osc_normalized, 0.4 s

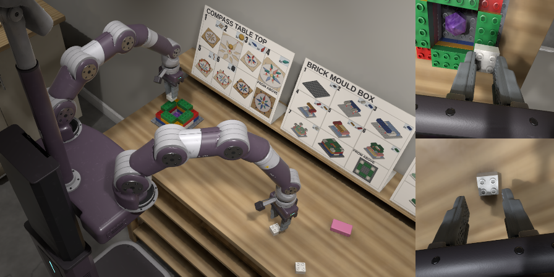R 400 -507 73, 0 -1 -100, 29 96 -1, 44. L 555 177 114, -1 0 -100, -2 100 0, 25. Base. Camera -408 -893 1448, 49 44 -75, 68 -73 2

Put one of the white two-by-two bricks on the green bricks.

[0.000, 0.000, 0.000, 0.000, 0.000, 0.000, 0.05, 0.156, 0.011, -0.059, -0.004, 0.002, 0.015, 0.54, 0.000, 0.000, 0.000]
